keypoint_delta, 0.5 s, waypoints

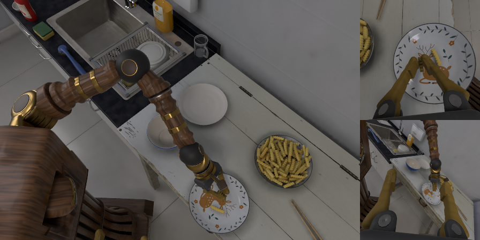R -154 719 83, 22 28 93, 96 -22 -16, 100. L 116 957 251, 49 79 -35, -58 0 -81, 7. Camera 1020, -2 87 48, 100 3 0

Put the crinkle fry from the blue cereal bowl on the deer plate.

R501500500499500499499499500 L502535499504500503499500496
